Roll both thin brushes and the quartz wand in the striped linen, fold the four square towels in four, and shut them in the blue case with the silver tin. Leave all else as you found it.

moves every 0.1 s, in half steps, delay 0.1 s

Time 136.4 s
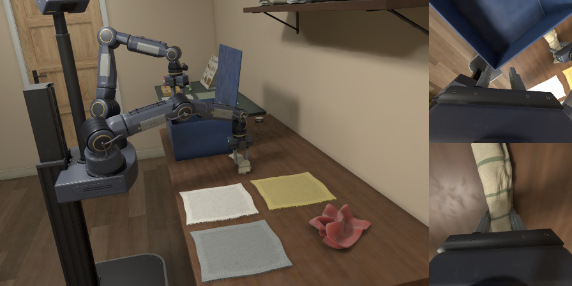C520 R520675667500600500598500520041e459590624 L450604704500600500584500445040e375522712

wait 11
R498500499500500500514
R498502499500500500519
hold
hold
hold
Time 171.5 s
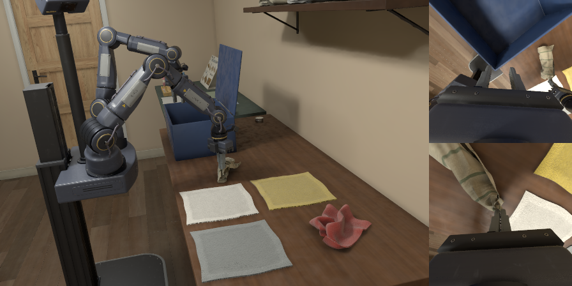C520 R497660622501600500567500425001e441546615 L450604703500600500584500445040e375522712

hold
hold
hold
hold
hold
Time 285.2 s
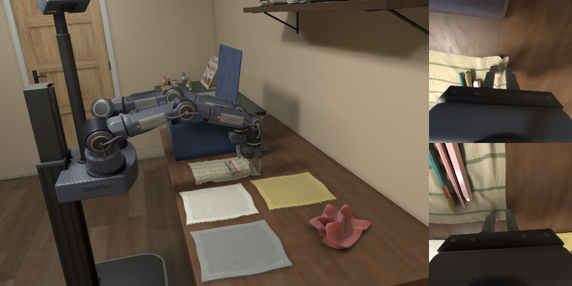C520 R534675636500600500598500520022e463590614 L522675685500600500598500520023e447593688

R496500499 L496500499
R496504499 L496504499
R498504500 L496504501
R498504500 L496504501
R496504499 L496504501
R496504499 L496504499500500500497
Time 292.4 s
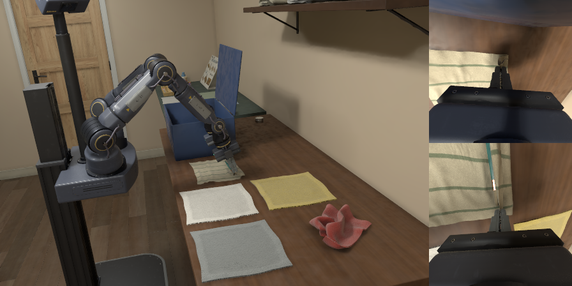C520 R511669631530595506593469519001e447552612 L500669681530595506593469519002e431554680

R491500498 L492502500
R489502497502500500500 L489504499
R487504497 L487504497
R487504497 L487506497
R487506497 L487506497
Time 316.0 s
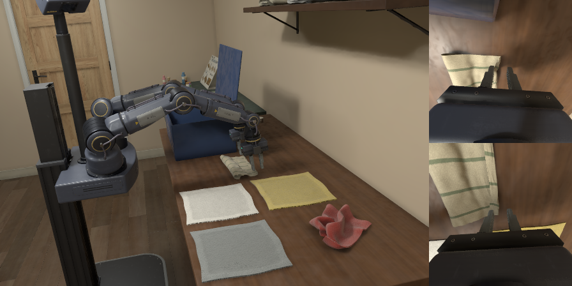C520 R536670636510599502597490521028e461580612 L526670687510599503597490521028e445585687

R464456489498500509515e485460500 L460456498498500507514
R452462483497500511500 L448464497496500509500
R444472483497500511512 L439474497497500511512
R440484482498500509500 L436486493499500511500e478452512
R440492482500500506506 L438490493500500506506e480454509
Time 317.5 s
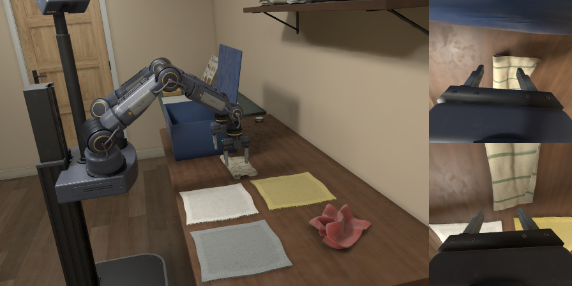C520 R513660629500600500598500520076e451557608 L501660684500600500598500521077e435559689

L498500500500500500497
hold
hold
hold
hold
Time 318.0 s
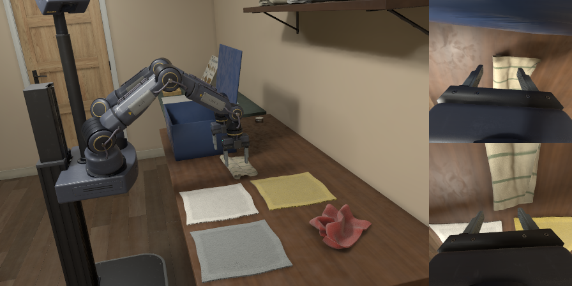C520 R513660629500600500598500520076e451557608 L501660684500600500598500521076e435559689

R498502500 L498502500
R498508500500500500503 L498508500
R500516500 L500516500
R502522500 L500520500500500498503
R502528500502500500495 L500528500
R502532501502500500494 L498532500498502500497
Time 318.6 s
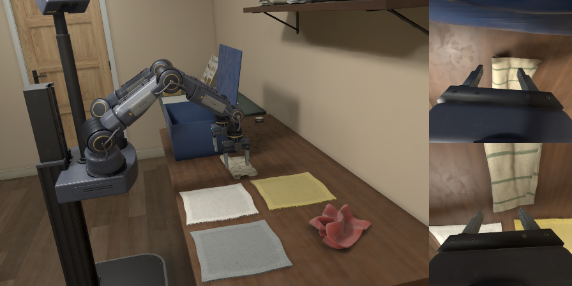C520 R513664630500600500598500520079e453559609 L501663684500600500598500521076e436561689

R502534501 L500534500
R502532501 L500532500500500500496
R502530500 L500530498
R500524500500498498500 L500524500
R500518500 L500518500500500498500
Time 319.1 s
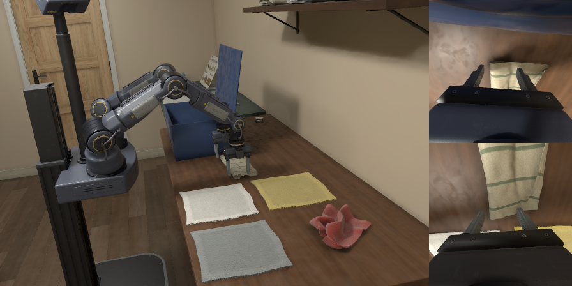C520 R514672630500600501598500520073e456565609 L502672684500600500598500520072e439566689

R500510502 L500510500
R500506500 L498506499
hold
hold
L498498500
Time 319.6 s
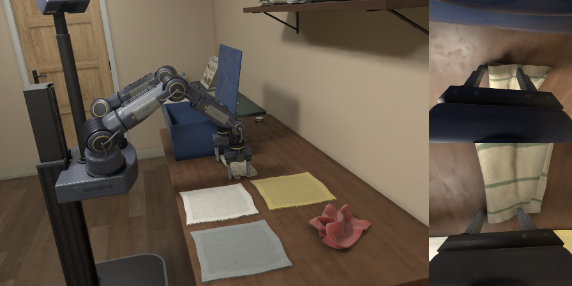C520 R515676630500600500598500521073e457567610 L502676684500600500598500520072e440568689

hold
hold
hold
L500498500
hold
L498498500
hold
hold
R498498500500500500492 L498498500500500500493
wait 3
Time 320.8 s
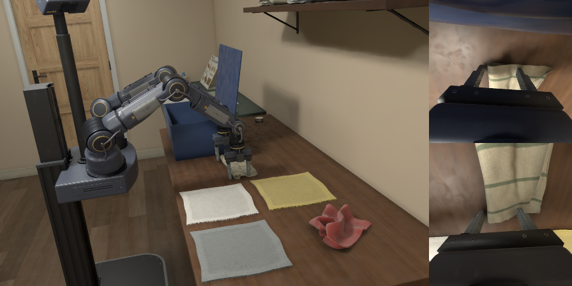C520 R515676630500600500598500521073e457567610 L502675685500600500598500520072e440568689

hold
hold
R498498500500500500494 L498498500500500500494
hold
hold
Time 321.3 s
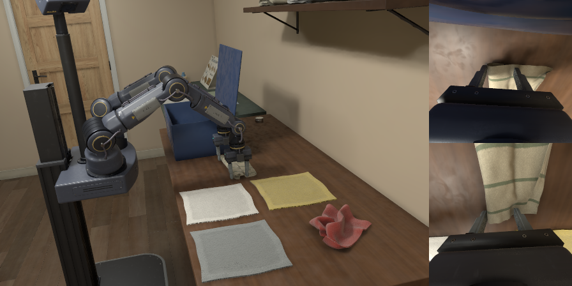C520 R515676630500600500598500521059e457567610 L502675685500600500598500520059e440568689

L498500499
hold
hold
hold
hold
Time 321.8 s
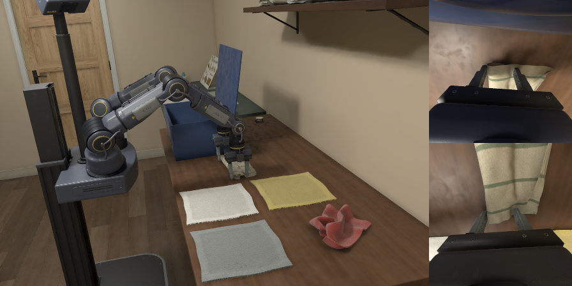C520 R515676630500600500598500521059e457567610 L502676684500600500598500520059e440568689

R498498499500500500493 L498498500500500500493
hold
hold
hold
hold
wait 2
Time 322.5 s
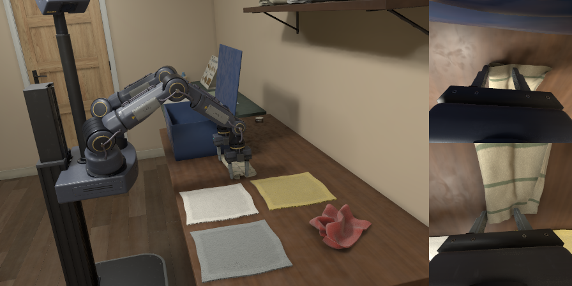C520 R515676630500600500598500521059e457567610 L502675684500600500598500520052e440568689

hold
hold
hold
R498498500500500500493 L498498500500500500493
hold
hold
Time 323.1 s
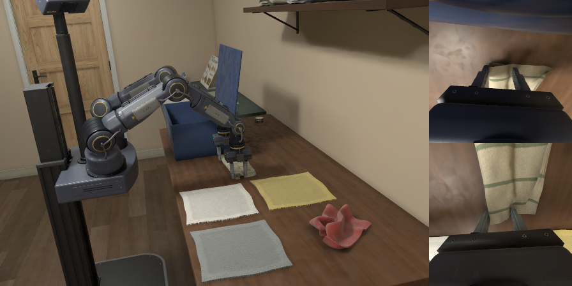C520 R515676630500600500598500521045e457567610 L502675684500600500598500520052e440568689

L498498500500500500504
hold
hold
R498498500500500500494 L498498499500500498493
hold
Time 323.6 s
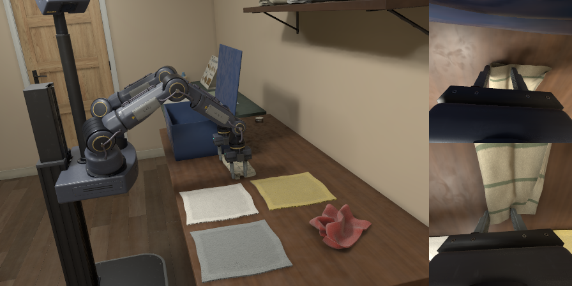C520 R515676630500600500598500521045e457567610 L502675685500600500598500520046e440568689

L498498500500500500500
hold
L498500500
hold
R498498499500500500493 L498498499500500500494
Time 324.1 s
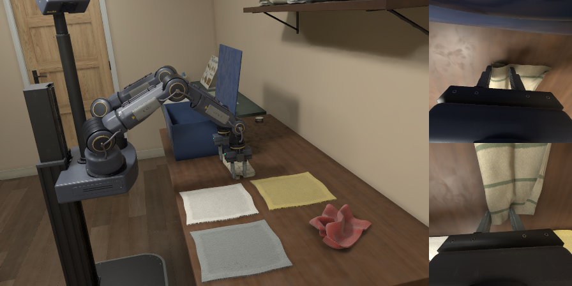C520 R515676630500600500598500521039e457567610 L502675685500600499598500520038e440568689

hold
L498498500
hold
R498498500500500498494 L498498500500500500493
hold
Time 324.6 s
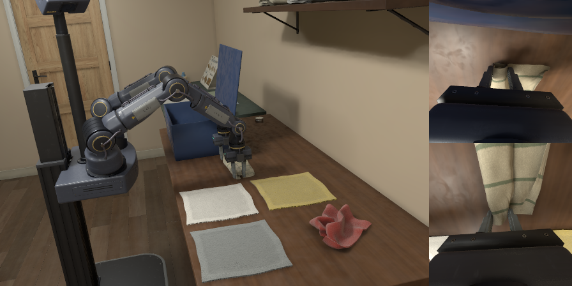C520 R515676630500600500598500521032e457567610 L502675684500600499598500520032e440568689

hold
hold
R498500500500500500493 L498500500500500500494
hold
hold
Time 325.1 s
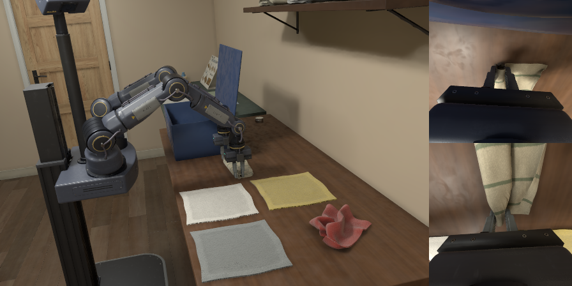C520 R515676630500600500598500521019e457567610 L502675684500600499598500520019e440568689

hold
R498498499500500500493 L498498499500500498493
hold
hold
R498498500 L498498500
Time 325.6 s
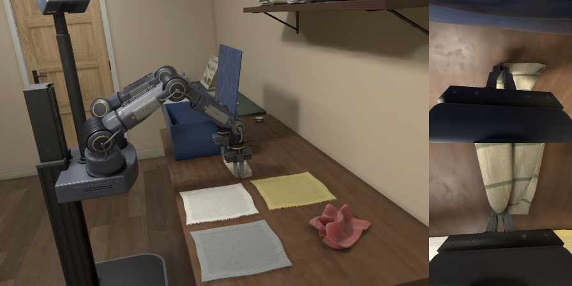C520 R515676630500600500598500521012e457567610 L502675684501600499598500520013e440568689

R498498500500500500496 L498498500500500500495
hold
hold
R498498500500500500497 L498498500500500500497
L498498500500500500497
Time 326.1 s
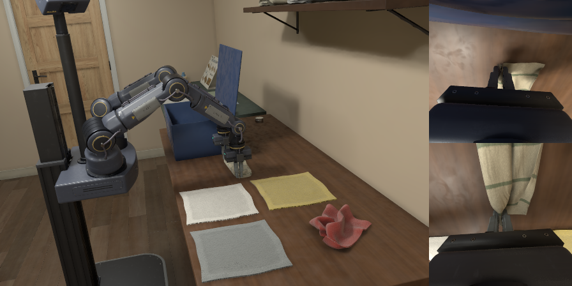C520 R515676630500600500598500521007e457567610 L502675684501600499598500520009e440568689

L498500500500500500497
L498500500502500500497
R500498498500500500497
L498498500500500500497
L498498500500500500497
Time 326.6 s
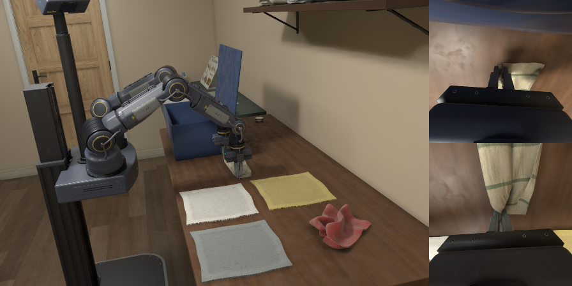C520 R515675630500600500598500521004e457567610 L502675684501600500598499520008e440568688

hold
hold
R496496499 L496494501
R496490499 L496490501
R496484499 L496486499
R494480500 L496482499
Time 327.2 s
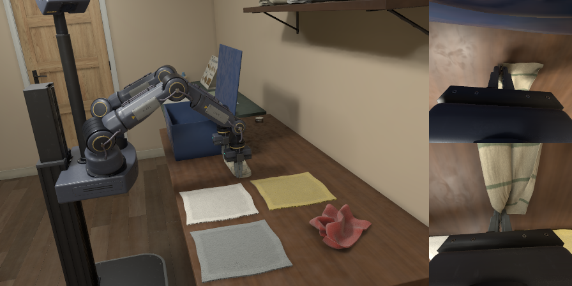C520 R514675630500600500598500521004e456567609 L502675684501600500598500520007e439567689

R494480500 L494478500
R493478498 L494478500
R493478498 L494480500
R493480498 L494480500
R494478500 L496478499
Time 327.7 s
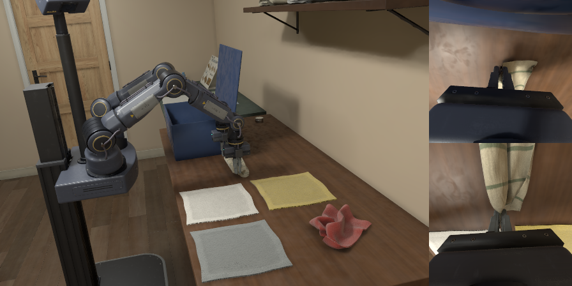C520 R513670630500600500598500521004e455563609 L501670684501600500598500520007e438564689

R494480500 L496480499
R494484500 L496484501500498502500
R496488499 L496488501
L496492499500500500500
R498496500
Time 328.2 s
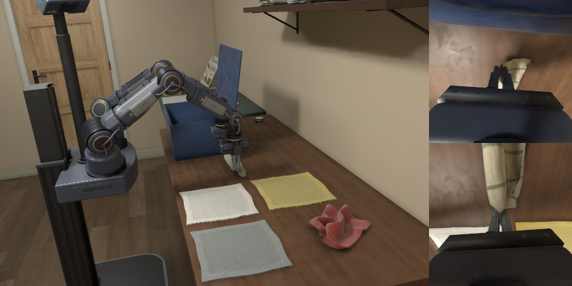C520 R512666629500600500598500521004e453560608 L500666684500600500598500521007e436561688

L498498500
R498498500500502498500
L498498500
hold
hold
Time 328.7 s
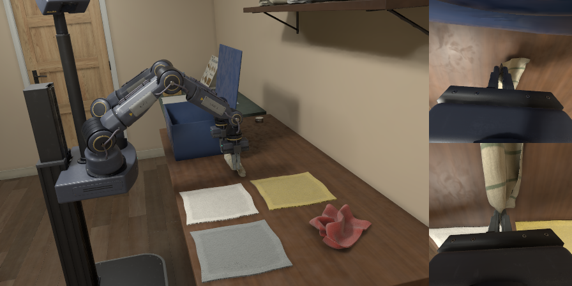C520 R512666629501600500598499520004e453559608 L500665684500600500598500520007e436561689

R493494498 L496494499
R491490498 L491490498
R487484497 L487486497
R483480496 L483482498
R480476495e486480502 L479476497
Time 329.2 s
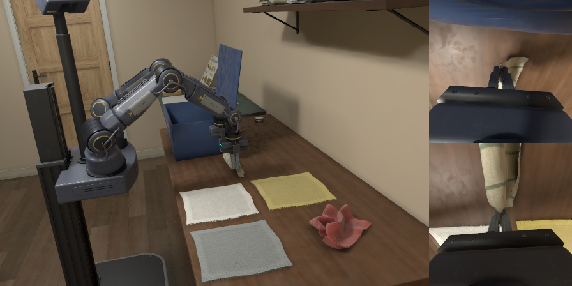C520 R511664629501600500598499520004e452557608 L499664684500600500598500520007e435559688

R476474494500498502500 L476474496
R474472494 L474472496
R472472495 L474472494
R472474495 L472474495
R469476493498500500500 L469476493
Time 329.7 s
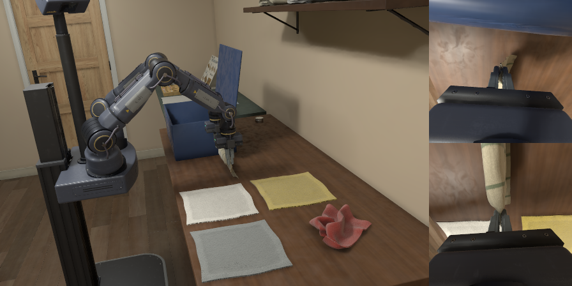C520 R505658628500600500598500521004e447550606 L493658683500600500598500521007e430552688

R467480492 L469480493
R467482492 L467482494
R466484494 L465486492
R465488492 L465488492
R465488492 L466488494
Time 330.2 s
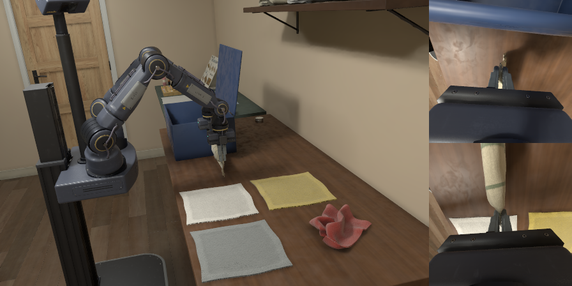C520 R497653626500600500598500521004e441543604 L485653681500600500598500520007e424545688

R463488493 L463490493
R463490493 L463490493
R463490491 L463490493
R465490492 L465488492
R465490492 L465490492
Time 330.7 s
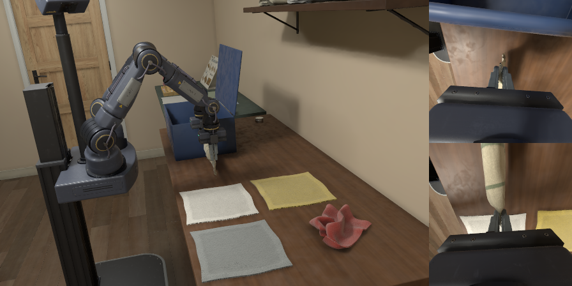C520 R488651624500600500598500521004e435538602 L476651679500600500598500521007e418539688

R467492494 L469492493
R474492494 L474492494
R481492497 L481494497
R485494498 L485496498
R491498498
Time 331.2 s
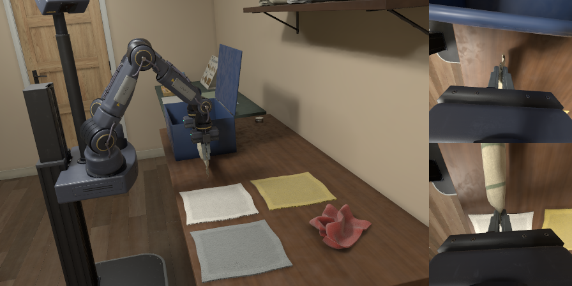C520 R481649623500600500598500521004e431534600 L469649678500600500598500521007e414535688

hold
L498498500
hold
hold
hold
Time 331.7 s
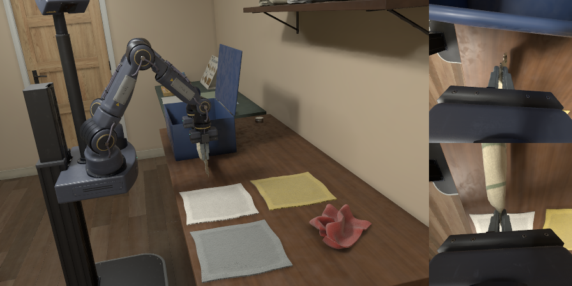C520 R480649623500600500598500521004e430534599 L469649678500600500598500520007e413535688

hold
hold
hold
hold
hold
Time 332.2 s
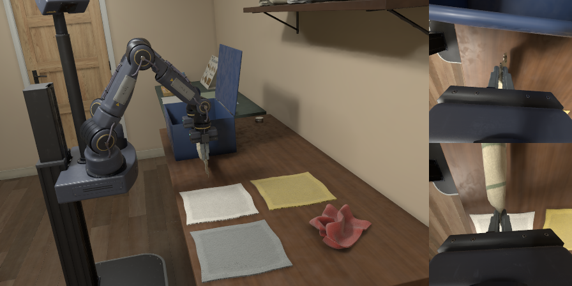C520 R480649623500600500598500521004e430534599 L469649678500600500598500520007e413535688

hold
hold
hold
R500504500 L500504500
R502510501 L502510501
R507518502 L507520502
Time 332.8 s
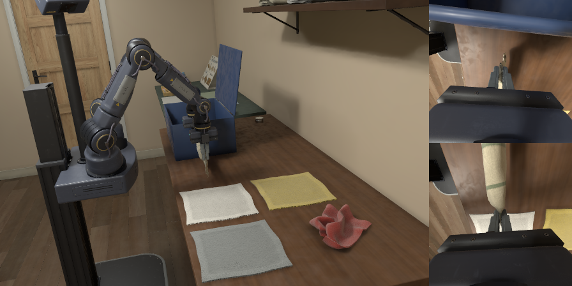C520 R480649623500600500598500521004e431534600 L469649678500600500598500520007e413535687

R509524504 L509524502
R513526503e520518515 L511526503502500500500
R513524503502500500500e520518515 L514524505
R516522504e522520513 L516524504
R518522506e523520509 L517522504
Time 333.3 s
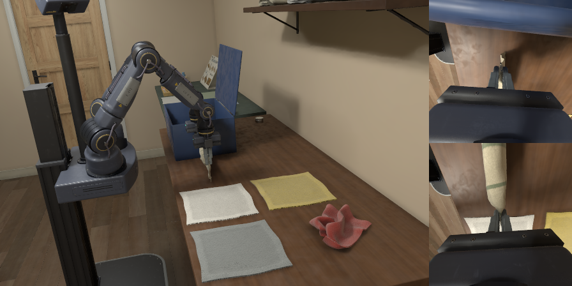C520 R483655623500600500598500521004e435538603 L472655678500600501598500520007e419539686

R522520505 L520520505
R522516505 L522518505
R522516505 L522516505
R522516507 L522516505
R524516506 L524516506
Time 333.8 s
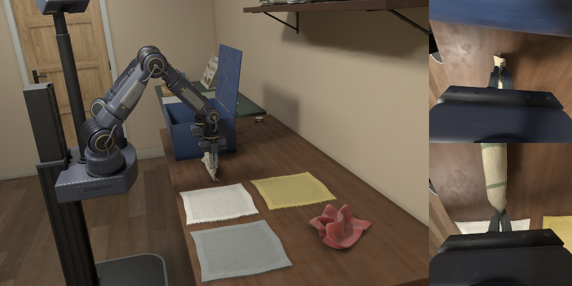C520 R489661625500600500598500521004e441543605 L478661679500600501598500521007e424545686

R524514504 L524514506
R522516505 L522514507
R522516507 L522516507
R524516506 L524516506
R524514504 L524514504
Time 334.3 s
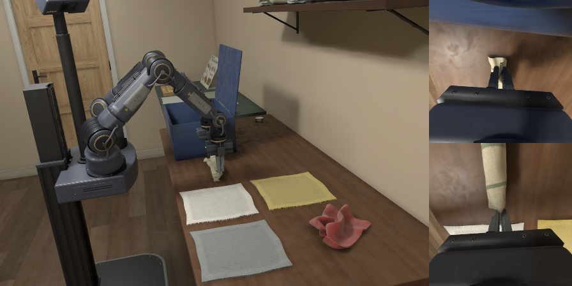C520 R496665626500600500598500521004e446549606 L484665681500600501598500521007e429551686

R524512504 L524512506
R526512506500500498500 L524514506e519528512
R526512506 L526514506
R524512506 L526514506
R524512506 L524510506
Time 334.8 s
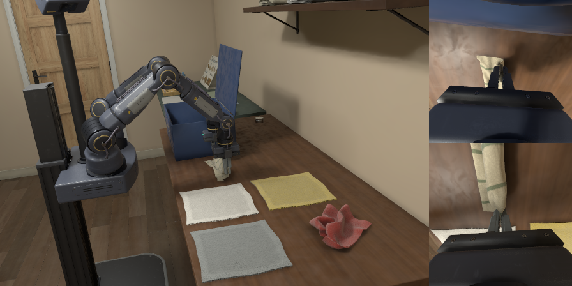C520 R503669627500600500598500521004e450555608 L491670682500600501598500521007e434557688

R524512506 L524512506
R520508505 L520510505
R513506503 L513506503
R506502500
L500500500
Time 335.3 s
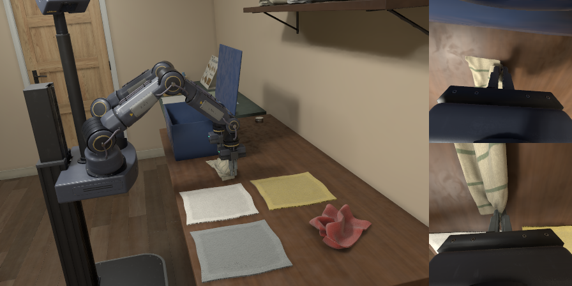C520 R509672629500600500598500521004e454561609 L497672684500600501598500521007e437563688

hold
hold
hold
hold
hold
hold
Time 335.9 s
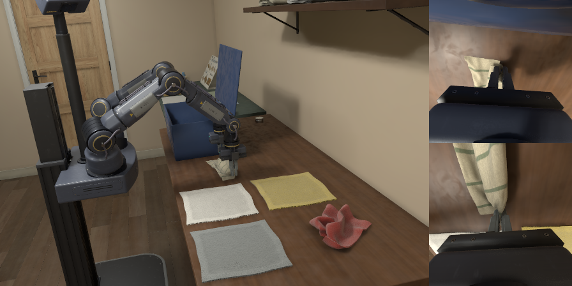C520 R509672629500600500598500521004e454561609 L498673684500600501598500520007e437563688

hold
hold
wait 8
R496498501501500498500 L496498499501500498500
R494498500502500493500 L494498500500500494500
R492498500501500489500 L491498498501500489500
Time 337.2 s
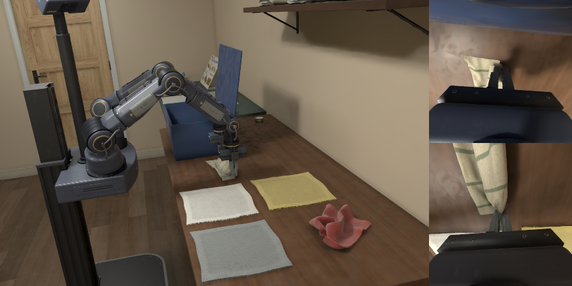C520 R509673629501600500598499521004e454561609 L498673684501600501598499520007e437563688

R491498498503500487500 L489500499502500485500
R489500499502500485500 L489498497504500484500
R487500497504500484500 L489498497502500485500
R487498499504500484500 L489498497502500485500
R489498499502500485500 L489500499502500485500
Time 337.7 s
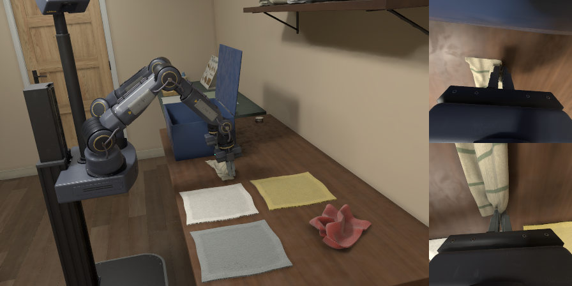C520 R507673628512599503597487520004e450556609 L496673683512599503597487520007e434557686

R489498499502500485500 L489500499504502484500
R489500499502500485500 L489500499504500484500
R489500499502500485500 L489500497504500484500
R489500499504500484500 L489500497502500485500
R489500499504500484500 L489500499502500485500
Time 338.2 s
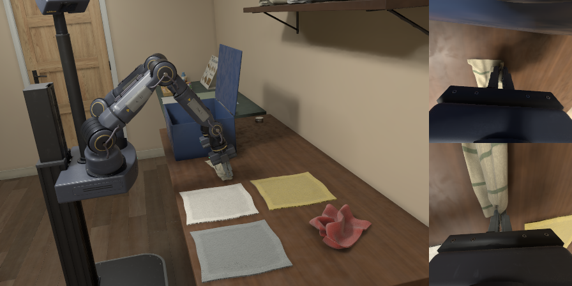C520 R505673628526597505594474520004e447552610 L493673682526596506594473519007e431553681

R489500499502500485500 L489500499504500484500
R489500499502500485500 L489502499504500484500
R489500499502500485500 L489502497503500487500
R491500498503500487500 L491500498503500489500
R494500500502500491500 L494498500502500491500
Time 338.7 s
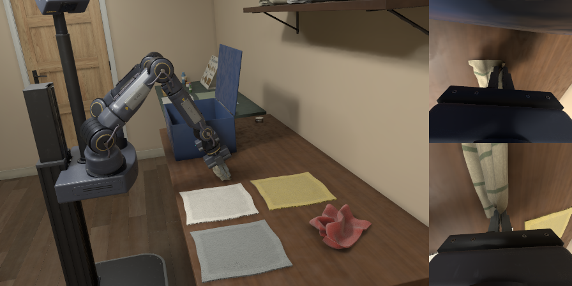C520 R502673628539592508590460519004e444550614 L491673682539592508590460518008e428551674

R496500499
R496498501500500498500
L498500500
hold
hold
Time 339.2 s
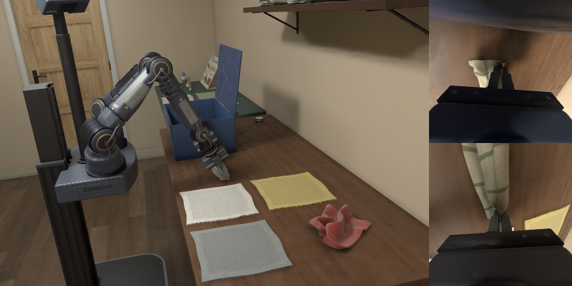C520 R501673628543590509588457519004e443549616 L490673682543590508588457518008e428551671

hold
hold
hold
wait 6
R498498499500500500514 L496498501502500500506
R496496499500500500520 L496496499502500500516
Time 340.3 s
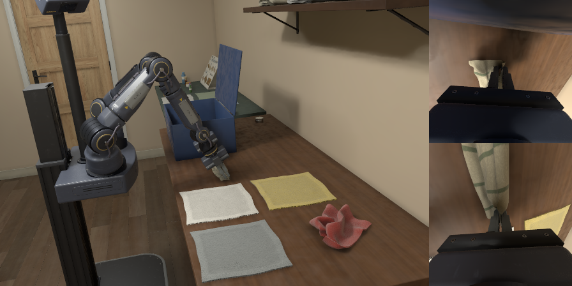C520 R501673628542590509588457519004e443549616 L490673682543590509588457518008e428551671

R494494500 L495494497500500500500
R494494500500500498528 L494494500500500500524
R496494499 L494494500
R496494499 L496494499
R496492499 L496494499
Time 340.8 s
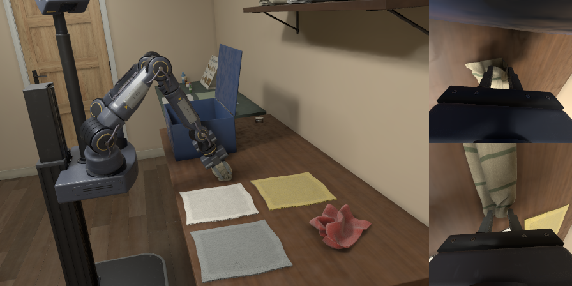C520 R501672627543590509588456519032e442549616 L489672681543590509588456518032e427551670

R494494500 L494494500
hold
hold
L500498500
hold
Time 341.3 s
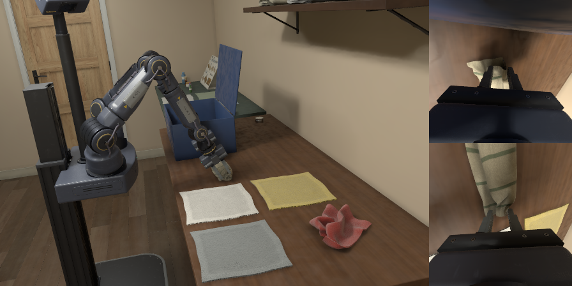C520 R500671627543590509588456519032e441548616 L489671681543590509588456518032e426550670

hold
R496492499 L496492499
R491484498502500500500 L492486500
R487474497 L487478499
R483468496500500502500 L485472498498500500500
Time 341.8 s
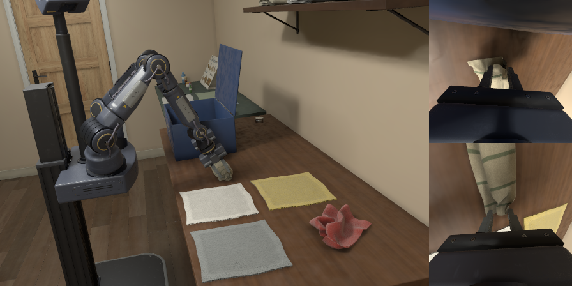C520 R499669627543590509588456518032e441546615 L488670681543590509588456518032e425549670

R480460493500500506500 L480464495
R479456489498500509500 L478462495497500505500
R480458485497500513500 L476462494497500511500
R481462482496500517500 L476464494498498515500
R485466481497500519500 L477468491498500515500
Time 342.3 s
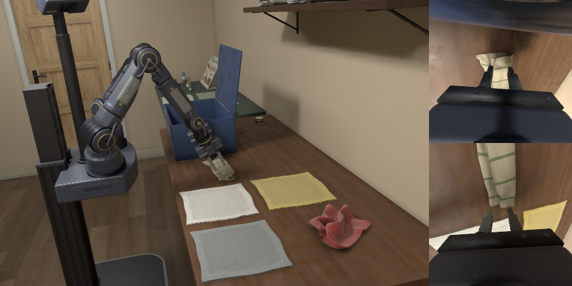C520 R494659624536593508591463519032e434538609 L483660680538592507590462519032e419541674

R485468481496500517500 L479470491496500516500
R486468477496500517500e489488474 L478472495496500517500
R485468473496500517500 L478472493496500517500
R484468463496500517500 L475470490496500516500e486486526
R485470456496500516500 L473470490496500516500
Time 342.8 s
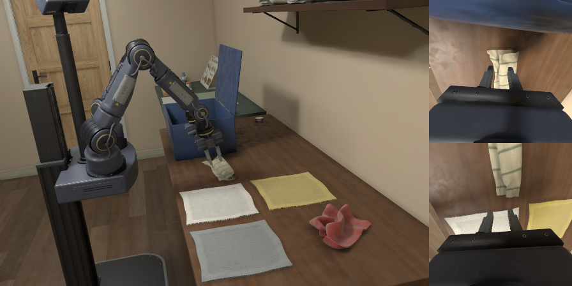C520 R491651618520598505596479520032e431534600 L477653678524597504595476520032e414536679

R486472454496500516500 L470470489496500517500
R486474452498500515500 L469470485496500517500
R486476452497500513500 L469470483498500515500
R486474452497500513500 L467468484498500515500
R488476460497500511500 L470472487498500515500
